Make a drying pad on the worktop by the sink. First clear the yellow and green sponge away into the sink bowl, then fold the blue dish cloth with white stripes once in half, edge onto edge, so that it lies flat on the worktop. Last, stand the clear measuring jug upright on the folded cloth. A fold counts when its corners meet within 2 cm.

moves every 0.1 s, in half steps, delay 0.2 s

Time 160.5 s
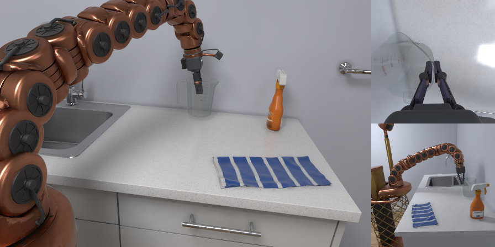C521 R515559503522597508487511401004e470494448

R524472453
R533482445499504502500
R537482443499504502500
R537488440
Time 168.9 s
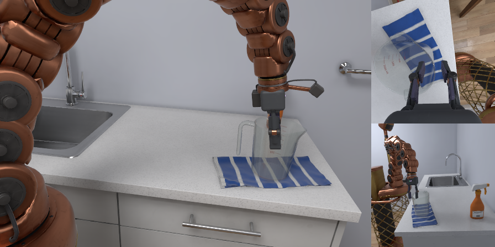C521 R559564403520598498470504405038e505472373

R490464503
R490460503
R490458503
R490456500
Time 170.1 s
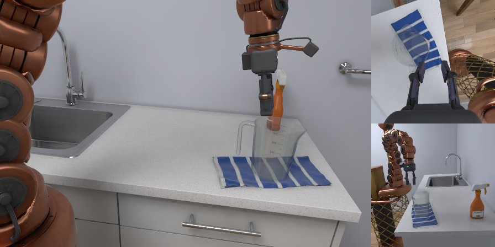C521 R550542400520598498468504405038e494459367

R462484477501504506500
R464484481
R466486482500504503500e481490469
R470490483500504503500e486494472
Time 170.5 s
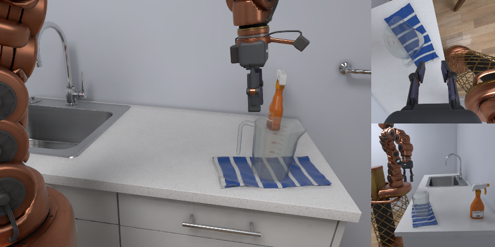C521 R541537395517599498465504406038e489455361

R478492486502502504500e489494482
R484492491500502503500e491494488
R489494494
hold
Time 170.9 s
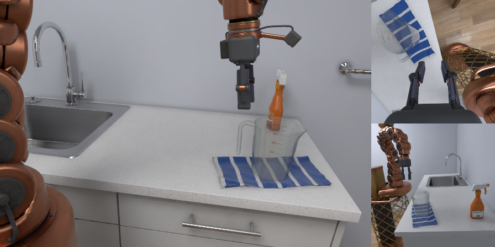C521 R535535392515599498464504407038e485453355

R498500499
hold
hold
hold
hold
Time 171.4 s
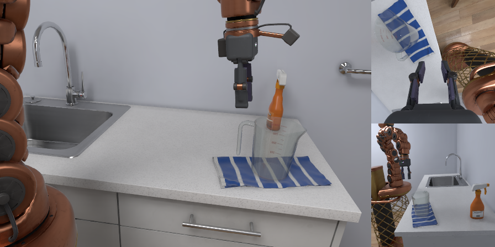C521 R534535391515599498463504407038e484452354

hold
hold
hold
hold
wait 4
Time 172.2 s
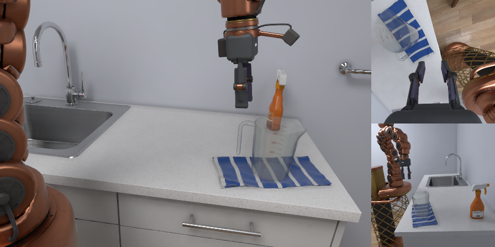C521 R534535391515599498463504407038e484452354

hold
hold
hold
hold
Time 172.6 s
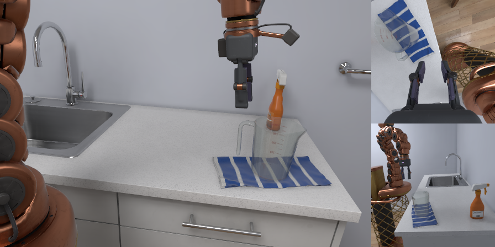C521 R534535391515599498463504407038e484452354

hold
hold
hold
hold
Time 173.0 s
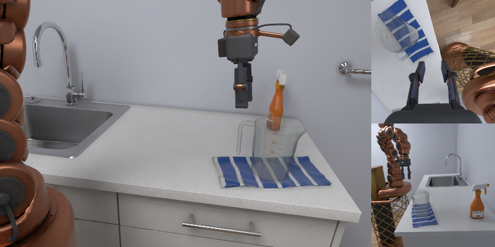C521 R534535391515599498463504407038e484452354

done
